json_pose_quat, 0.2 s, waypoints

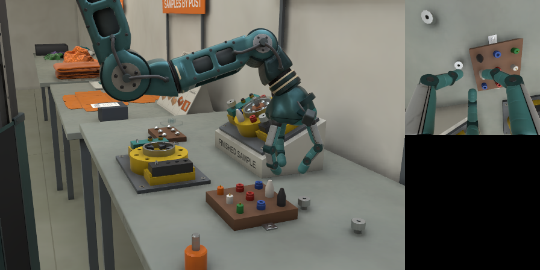R 484 46 99, -1 0 -100, -93 37 1, 43, tips 0 -30 153, 26 15 152, -26 15 152. Base. Camera 294 -811 400, 2 96 -27, 100 -2 0
{"arm": {"position": [0.484, 0.046, 0.099], "rotation": [0.006, 0.563, -0.827, -0.002], "gripper": 0.043, "thumb": [0.000, -0.030, 0.153], "index": [0.026, 0.015, 0.152], "middle": [-0.026, 0.015, 0.152]}, "base": [0.000, 0.000, 0.000]}

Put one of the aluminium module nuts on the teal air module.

{"arm": {"position": [0.528, 0.005, 0.097], "rotation": [0.002, 0.555, -0.832, 0.000]}}
